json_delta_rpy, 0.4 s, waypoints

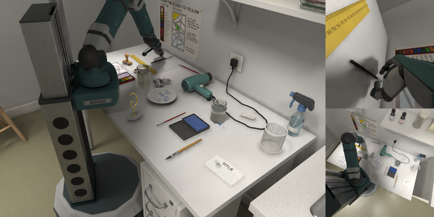R 483 488 19, 56 -1 -83, 7 100 3, 14, tips 18 27 106, 18 67 108, 6 43 74. Base. Camera 114 -1023 717, 19 79 -58, 97 -23 1

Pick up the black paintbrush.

{"arm": {"position": {"x": -3.4, "y": 3.1, "z": -18.2}, "rotation": {"roll": 1.0, "pitch": -0.5, "yaw": 0.3}, "grip": 0.15, "thumb": {"thumb_x": 0.0, "thumb_y": -0.8, "thumb_z": 0.1}, "index": {"index_x": 0.0, "index_y": 0.7, "index_z": 0.0}, "middle": {"middle_x": 0.0, "middle_y": 0.0, "middle_z": 0.1}}, "base": {"forward": 0.2, "left": 0.0, "turn_left": 0.0}}
